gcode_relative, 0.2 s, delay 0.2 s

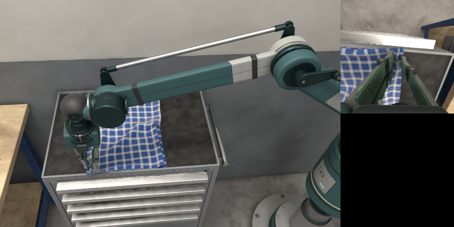R 1158 -17 44, 2 0 -100, 100 7 2, 21. Camera 963 621 1014, -10 -66 -74, -99 11 4

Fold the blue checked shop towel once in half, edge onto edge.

G91 G1 X4.0 Y0.0 Z8.2 A0.0 B0.0 C0.0 S37.8
